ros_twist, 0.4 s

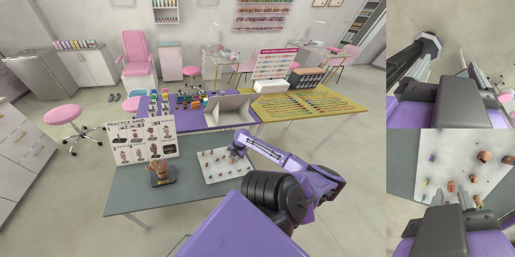R 277 -558 70, 0 0 -100, 100 7 0, 38. L 298 440 370, 0 0 -100, 99 12 0, 94. Head -42 45. Camera 110 -54 801, 53 -47 -71, -67 -74 0

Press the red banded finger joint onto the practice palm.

right_twist: {linear: {x: -0.004, y: -0.007, z: -0.068}, angular: {x: 0.00, y: 0.00, z: 0.02}}
right_gripper: {position: 0.038}
left_twist: {linear: {x: 0.000, y: 0.000, z: 0.000}, angular: {x: 0.00, y: 0.00, z: 0.00}}
left_gripper: {position: 0.094}
head: {pan: 0.00, tilt: 0.00}
